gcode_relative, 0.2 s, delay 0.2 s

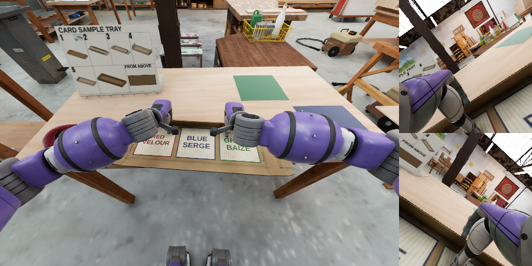R 555 -94 876, 37 0 -93, 93 -1 37, 37, tips 16 -14 122, 20 38 110, 4 38 108, -10 36 107. L 558 142 876, 37 -1 -93, -93 2 -37, 37, tips 16 11 123, 20 -41 113, 5 -42 114, -10 -40 109. Base. Camera 171 3 1273, 62 3 -78, 4 -100 0

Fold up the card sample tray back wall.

T1 G91 G1 X0.2 Y0.0 Z-0.1 A0.4 B1.1 C0.3 S39.7
T1 M100 (thumb) 1.1 -0.9 0.0
T1 M100 (index) 0.0 1.2 1.3
T1 M100 (middle) 0.1 1.6 0.8
T1 M100 (ring) 0.0 1.1 0.1
T2 G91 G1 X0.4 Y0.0 Z0.0 A-0.3 B1.0 C-0.3 S41.3
T2 M100 (thumb) 1.0 1.2 -0.3
T2 M100 (index) 0.0 -1.2 0.9
T2 M100 (middle) 0.0 -1.4 1.0
T2 M100 (ring) 0.1 -1.6 0.3
